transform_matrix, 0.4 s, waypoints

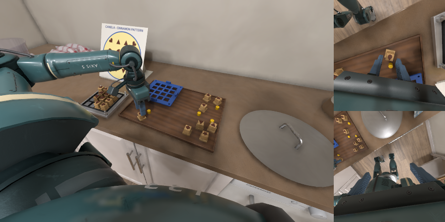R 323 -140 1361, 0 0 -100, 0 -100 0, 110. L 343 368 976, 0 0 -100, 35 94 0, 36. Base. Head 37 44. Camera 95 49 1346, 57 43 -70, 60 -80 0
right matrix: 1.000 0.001 0.001 0.323 0.001 -1.000 0.000 -0.140 0.001 0.000 -1.000 1.361; gripper: 0.110
left matrix: -0.938 0.347 -0.001 0.343 0.347 0.938 -0.001 0.368 0.001 -0.001 -1.000 0.976; gripper: 0.036
base: 0.000 0.000 0.000
head: 0.641 0.773

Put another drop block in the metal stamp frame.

left matrix: -0.947 0.322 -0.001 0.342 0.322 0.947 -0.001 0.369 0.001 -0.002 -1.000 0.950
